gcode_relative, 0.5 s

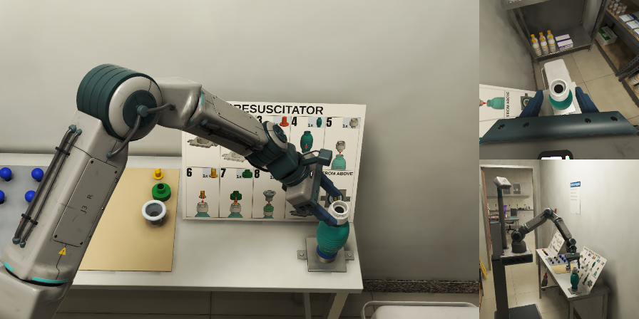R 428 -535 201, -15 -68 -72, -97 23 -1, 63. Camera -250 -292 1188, 63 -4 -77, -2 -100 4

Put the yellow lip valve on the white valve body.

G91 G1 X3.5 Y106.4 Z-5.8 A-0.6 B0.0 C6.6 S63.5
